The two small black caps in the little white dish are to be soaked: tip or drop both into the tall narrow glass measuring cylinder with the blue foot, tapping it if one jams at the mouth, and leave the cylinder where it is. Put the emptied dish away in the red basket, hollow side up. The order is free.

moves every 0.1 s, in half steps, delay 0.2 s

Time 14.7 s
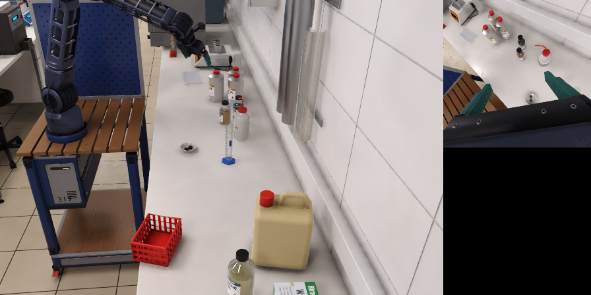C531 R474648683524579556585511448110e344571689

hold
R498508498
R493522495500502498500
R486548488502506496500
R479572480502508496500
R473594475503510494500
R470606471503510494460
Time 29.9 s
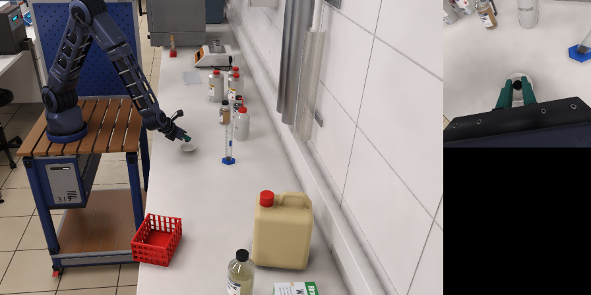C531 R461735667554567551569500427019e368588659

R573378469502534496500
R578386464502534496500
R590394461502534496500
R597408456502534496500
R609432453502532498500
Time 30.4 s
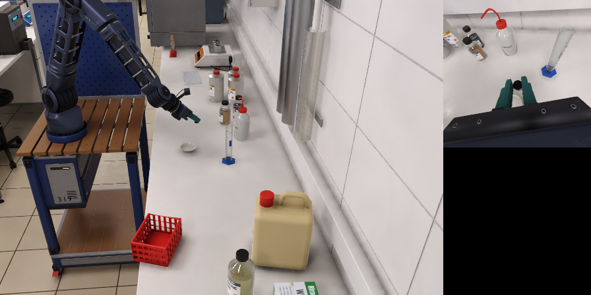C531 R477705660567565535546500411019e355577673

R615458450502528498500e548522500
R611486450500518498500
R600506458
R574526465
R553534475
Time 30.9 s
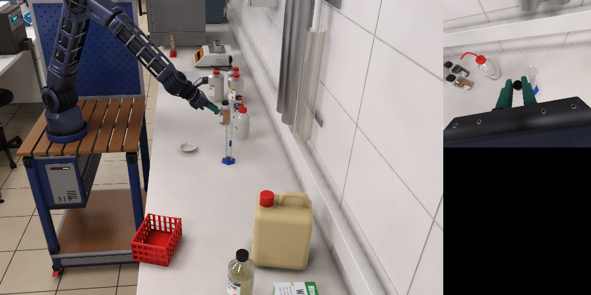C531 R501693650574564521528500404019e365582672

R529534486
R513526494
R502516500
R500508500500502500500
hold
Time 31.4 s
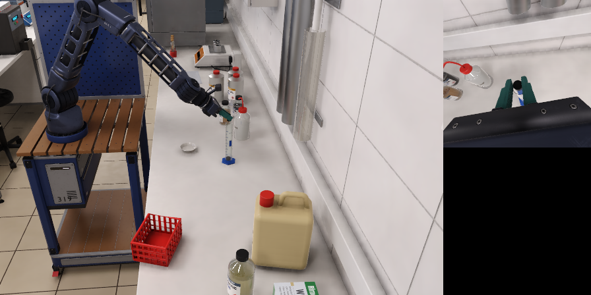C531 R510699646574564521527500404019e372587668

hold
hold
R498500500500500500515
R498500500500500500508
hold
hold
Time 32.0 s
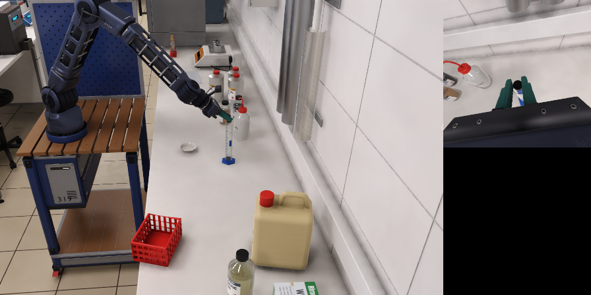C531 R510700646575564520526500404019e372587668

hold
hold
hold
hold
hold
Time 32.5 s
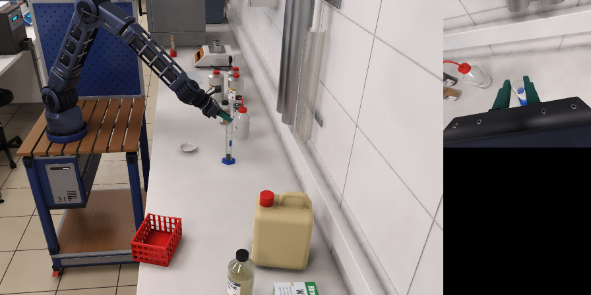C531 R510700646575564520526500404027e372587668

R486496504
R469492508
R439490515500502504500
R416496522499506510500
R399514532498510518500
R392532539497514525540
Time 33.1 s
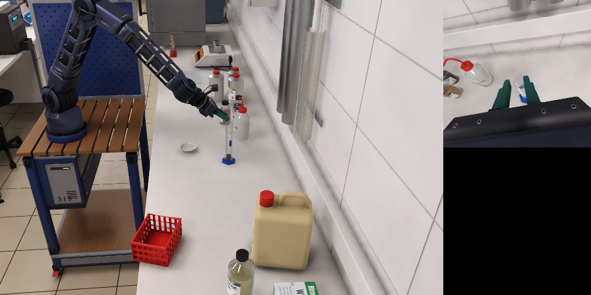C531 R503699647574564520526500403027e366583670

R396554543497516527540
R402570542497516529540
R413584543497516529540
R416590542497516529540
R420592542495516529540
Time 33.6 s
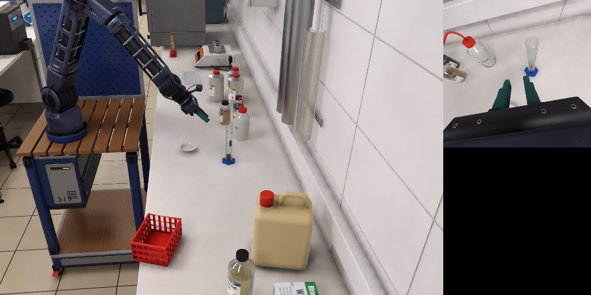C531 R483707655565575512516502401035e358577678

R422592540495516529523
R428586539495516527500
R434580534497514525500
R445566529498512518500
R458552521498510514500
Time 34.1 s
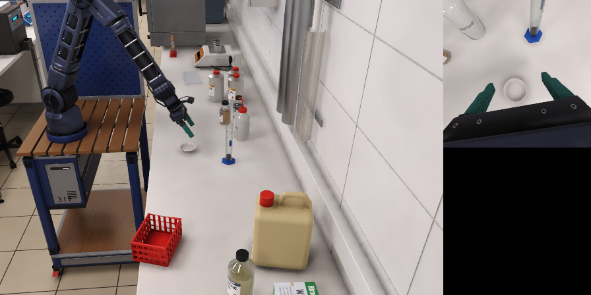C531 R463729665547588502502501400098e364578690

R472534516499506510500
R481522510499504508500
R489512505
hold
R498502500
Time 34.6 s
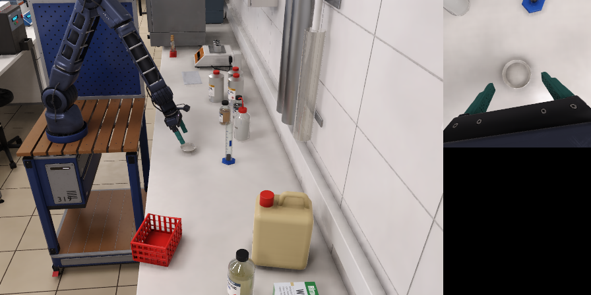C531 R456738669538592499497500400098e368580695

hold
hold
hold
R506506499500500504500
R512516501499500510500
R520532502500500518500
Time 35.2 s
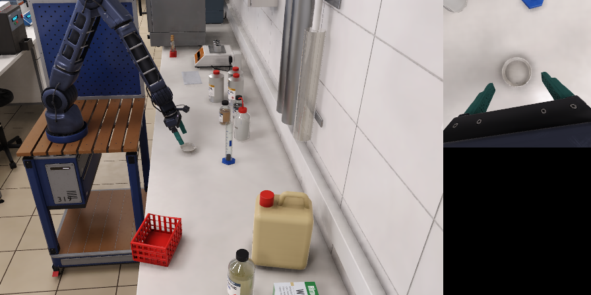C531 R455739669537593499496500400098e369580696

R524542501501500524500
R522548497501500524500
R516546498499500522500
R508542499500500516500
R504534502499500512500
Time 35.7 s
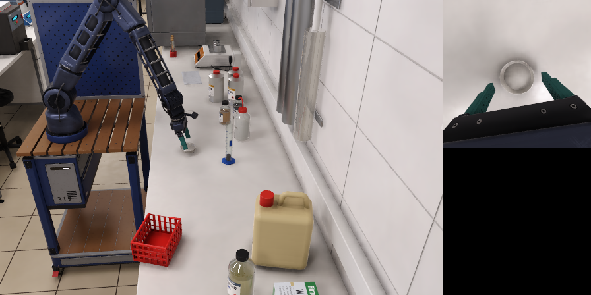C531 R460747669522597499496500400098e383589708

R500524500
R500514502
hold
hold
hold
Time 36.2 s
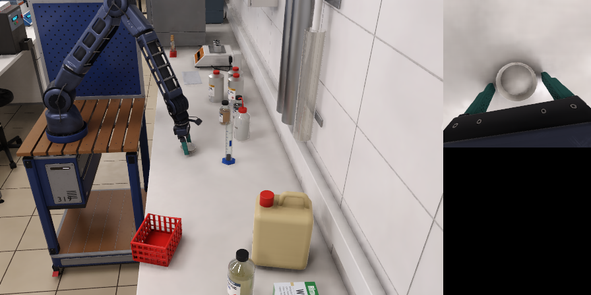C531 R460753669517599499496500400098e389593711

R500498500500500500473
hold
hold
hold
hold
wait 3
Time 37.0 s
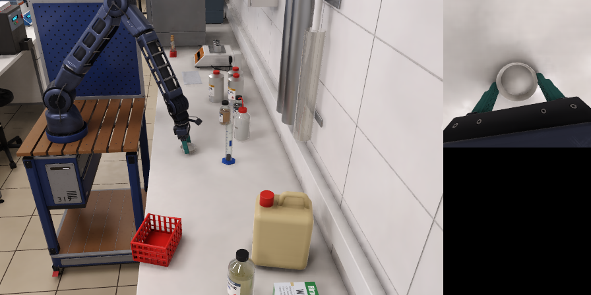C531 R460752669517599499496500400079e389593711

R500500500500500500492
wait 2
R500484500
R500464496
R500434480
R497416458e454468506
R495416426e460470487
R494428402e474480469
R494450380500502500500e490492451
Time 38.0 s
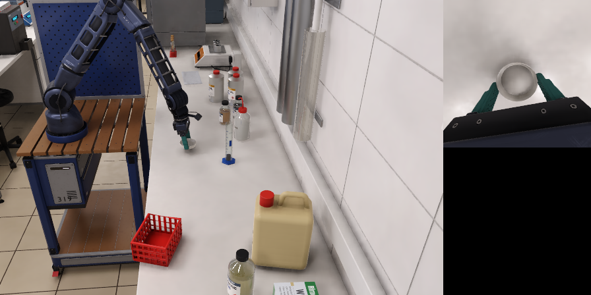C531 R460741665517598499496500400079e381588712

R493464372e503500443
R490476368e511508440
R492480368
R492482368
R492482366
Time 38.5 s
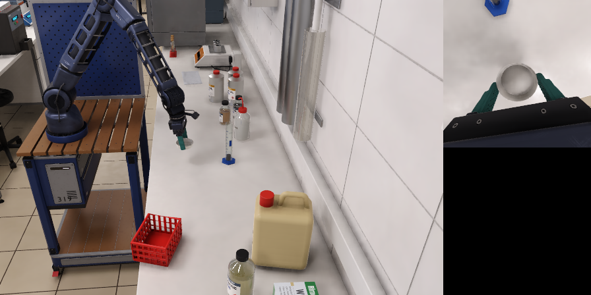C531 R458731638517599499496500400079e382588699

R492484366500502500500
R490484366
R492484368
R490482368
R492484368
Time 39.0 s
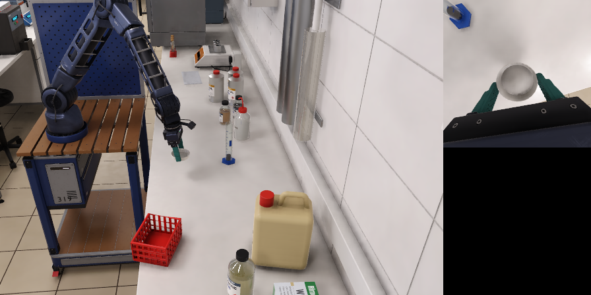C531 R456728609517599499495500400079e385592684

R490482366e520532431
R492484366498502498500e522536431
R492482366
R492484368
R492482366
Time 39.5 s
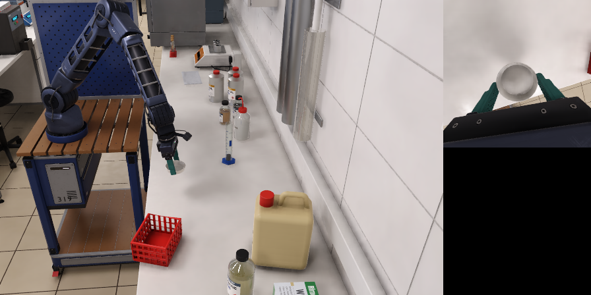C531 R454724579517599499494500400079e390599669

R492484366
R492486366500502500500
R490490366
R492494368
R490498366e507572408
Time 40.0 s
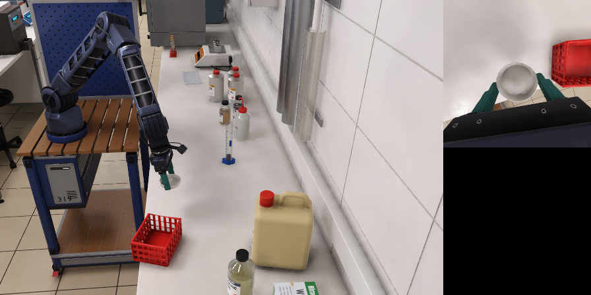C531 R453720550517599499494500400079e392610650

R492504368
R492510368
R493514376
R493516390
R493516410
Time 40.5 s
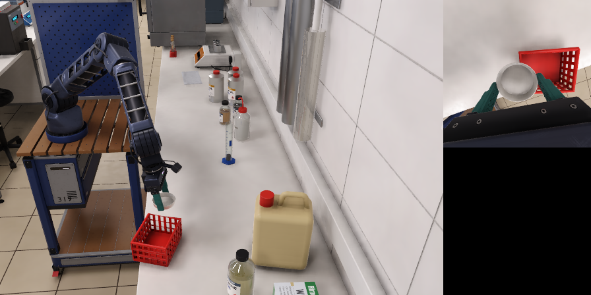C531 R451721520517599499493500400079e392628628

R496512436
R499510456
R499504476
R501502488500502500500
R500498496
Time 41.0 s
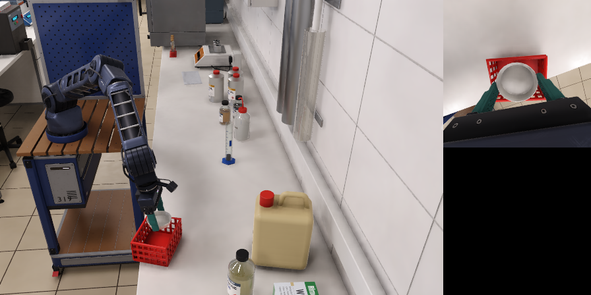C531 R450724504517598499493500400079e390640616

hold
hold
hold
R495512509
R490530515
R488558518
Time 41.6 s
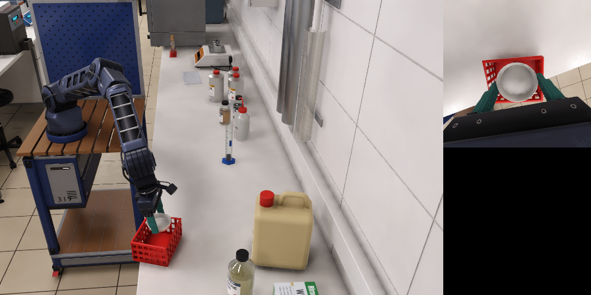C531 R449724503517598499492500400079e390640616

R490578513
R493590507
R496588502e515536492
R498578500e515536490
R500564500e513532492
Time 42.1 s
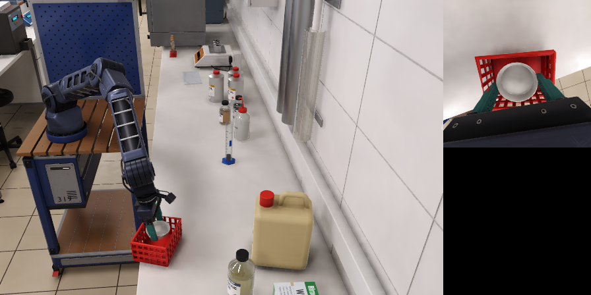C531 R447739506517598499492500400079e392643616

R500546500
R500532500
R500516500
R500508500
hold
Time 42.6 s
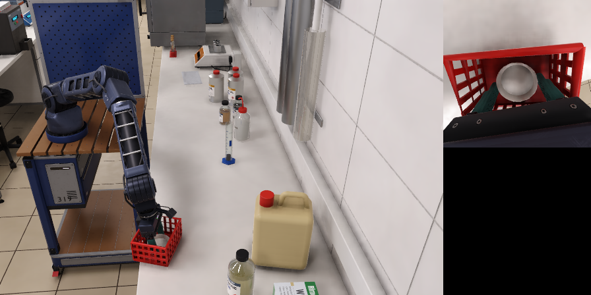C531 R447751505517598499492500400079e394648615

hold
hold
R500500500500498500514
R500500500500498500506
hold
hold
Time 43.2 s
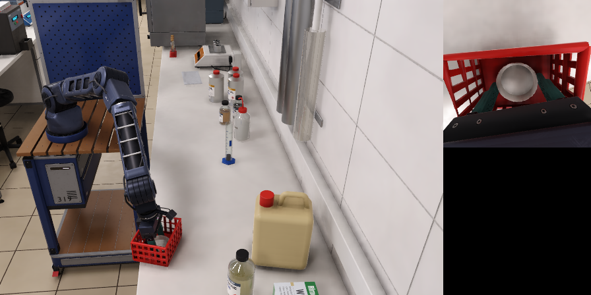C531 R447751505517599499493500400079e394648615

hold
hold
R500490500
R500474500
R500446500
R500420500
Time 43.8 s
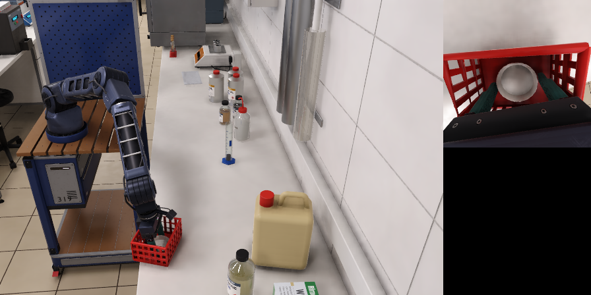C531 R447751505517599499493500400085e394648615

R500400502
R498392502
R493392509496502497525
R484396520489500491500
R478402533482500486500
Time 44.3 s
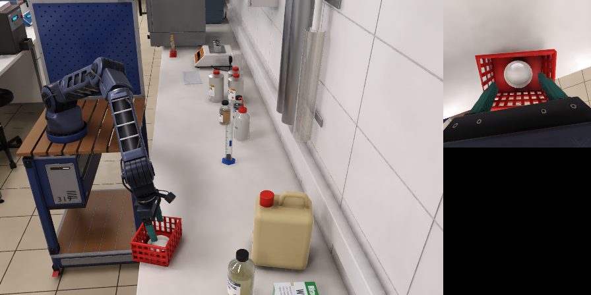C531 R447730506518598498493499400085e391637618

R471410542478500485500e470380582
R469426542478500485500e467392580
R472440538480500486500
R479460527487500490500
R488474518
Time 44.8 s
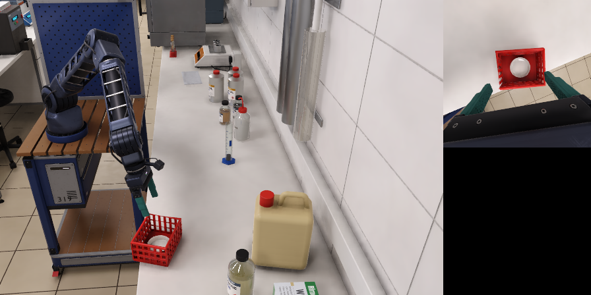C531 R442712513528595485492486401110e385617631

R495488509496500498500
R498494502498500500500
R500498500
hold
hold
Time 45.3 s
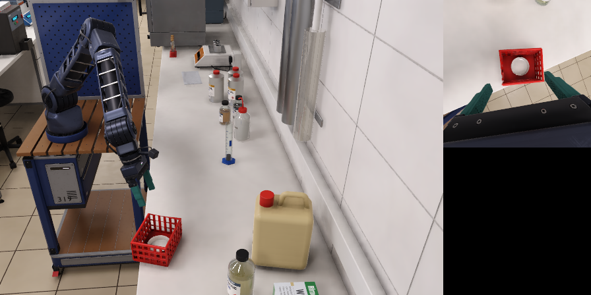C531 R440708516531593480491481402110e381608638

hold
hold
hold
hold
hold
